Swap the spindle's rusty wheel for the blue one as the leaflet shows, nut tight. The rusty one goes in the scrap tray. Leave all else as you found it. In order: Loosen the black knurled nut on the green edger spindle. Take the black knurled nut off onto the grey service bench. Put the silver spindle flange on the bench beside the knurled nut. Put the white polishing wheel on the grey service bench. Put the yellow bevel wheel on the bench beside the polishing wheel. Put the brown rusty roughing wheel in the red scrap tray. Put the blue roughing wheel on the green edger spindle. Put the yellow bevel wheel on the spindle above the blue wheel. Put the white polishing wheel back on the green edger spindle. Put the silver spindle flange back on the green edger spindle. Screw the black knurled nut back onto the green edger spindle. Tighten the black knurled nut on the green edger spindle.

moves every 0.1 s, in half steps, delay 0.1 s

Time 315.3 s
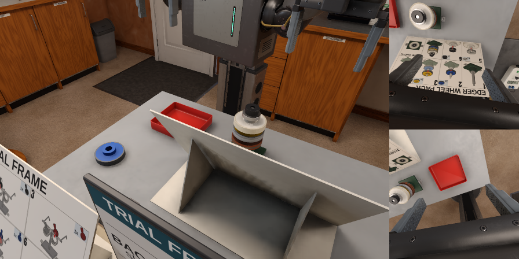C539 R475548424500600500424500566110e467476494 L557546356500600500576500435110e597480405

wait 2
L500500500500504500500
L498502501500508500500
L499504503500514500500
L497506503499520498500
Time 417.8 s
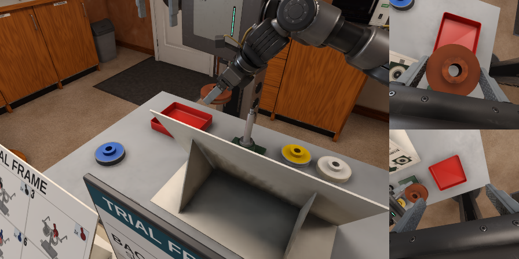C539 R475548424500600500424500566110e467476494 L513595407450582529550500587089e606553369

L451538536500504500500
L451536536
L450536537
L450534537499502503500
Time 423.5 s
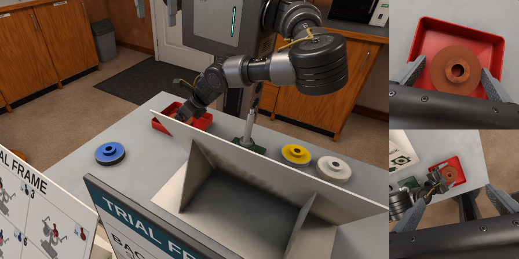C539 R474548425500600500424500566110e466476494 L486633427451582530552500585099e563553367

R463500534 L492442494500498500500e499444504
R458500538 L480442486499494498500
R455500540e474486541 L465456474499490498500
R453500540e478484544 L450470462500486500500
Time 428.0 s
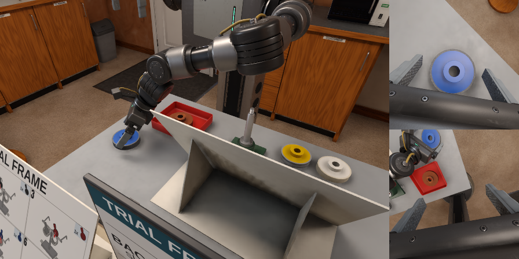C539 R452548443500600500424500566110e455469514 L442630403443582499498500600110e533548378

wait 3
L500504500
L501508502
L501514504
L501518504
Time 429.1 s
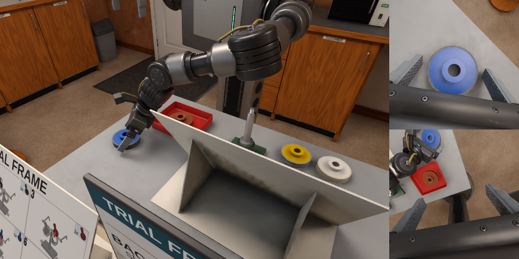C539 R452548443500600500424500566110e455469514 L443636404443582499498500600110e533552378

L498504501
hold
hold
L500500500500500500460
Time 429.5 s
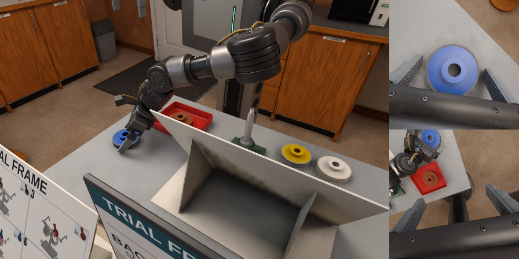C539 R453548443500600500424500566110e455469514 L442636404443582499498500600110e532553378

L500500500500500500460
L500500500500500500460
L500500500500500500460
L500500500500500500490
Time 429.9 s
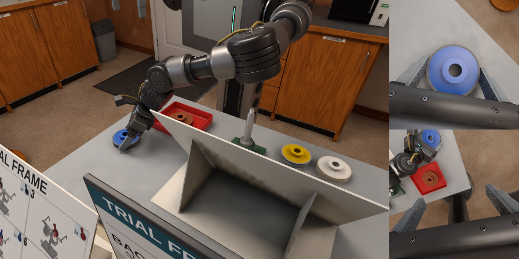C539 R453548443500600500424500566110e455469514 L442636404443582499498500600089e532553378

L500500500500500500490
L500500500500500500490
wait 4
L500490500
L500476500
L497458499
L500446500e504456501
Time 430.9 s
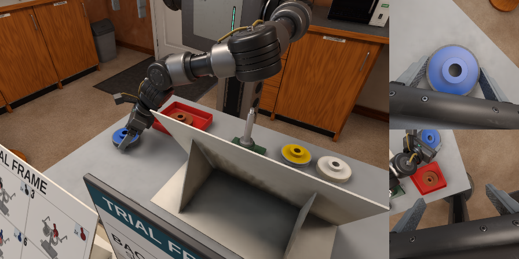C539 R452548443500600500424500566110e455469514 L442634404443582499498500600089e533552378

L505434502
L510426505
L522426503
L536430504
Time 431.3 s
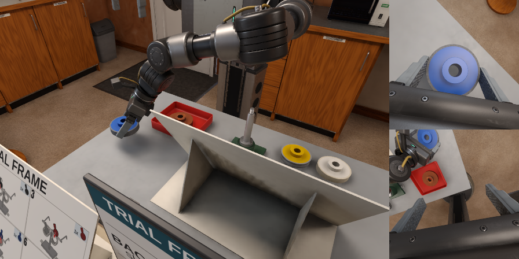C539 R452548443500600500424500566110e455469514 L444621404443582499498500600089e534542378

L550440503
L560452506
L568462506
L572470506500502500500e559470485
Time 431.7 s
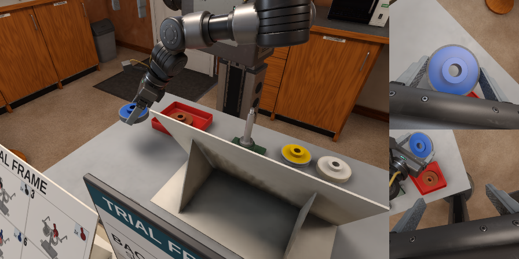C539 R452548443500600500424500566110e455469514 L454610405443582499498500600089e542534376

L575474507500506500500e566476483
L577478508500510500500e570482483
L575476509500512500500e571484485
L574476512500514500500e573484489
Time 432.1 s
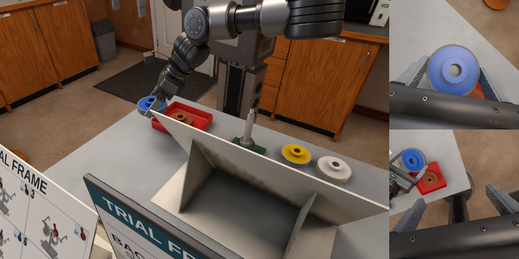C539 R452548443500600500424500566110e455469514 L469605407442582501502500600089e555529373

L574474510500516500500
L575474507501518497500
L575470501500518500500
L575470496500518500500
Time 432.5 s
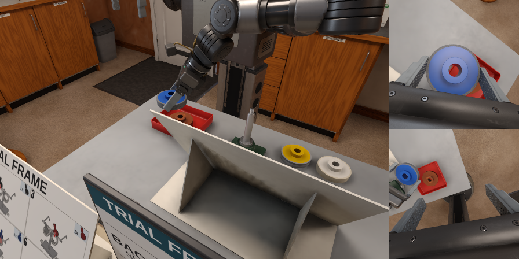C539 R452548443500600500424500566110e455469514 L483600408443582508513500599089e570526371

L574470493500518500500
L573472491502520499500
L570472488500520500500
L572470483500520500500e596508514
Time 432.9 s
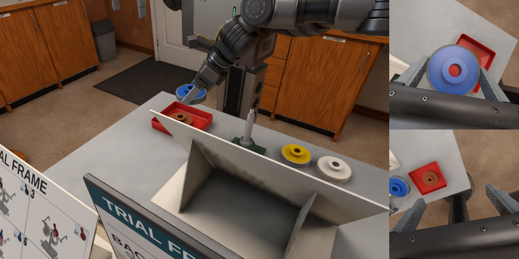C539 R453548443500600500424500566110e455469514 L498594407444582515526500597089e589527371

L571468479500518500500e592506520
L570470475500516500500e588512522
L570474475500514500500e583518524
L571476473500514500500e580518527
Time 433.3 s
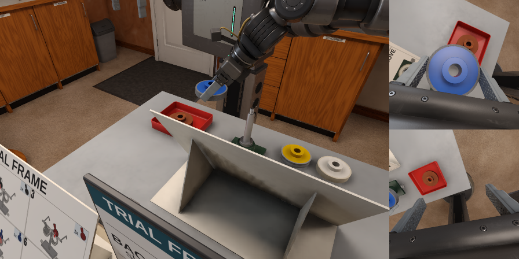C539 R453548443500600500424500566110e455469514 L512589402446582521537500593089e608529374

L572482470500512500500
L571488468502508499500
L567496468
L560500466500502500500
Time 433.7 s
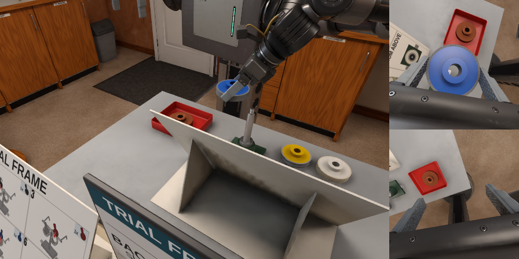C539 R453548443500600500424500566110e455469514 L526586397448582525543500590089e623533379

L551504469
L541508473
L531514478
L521520486
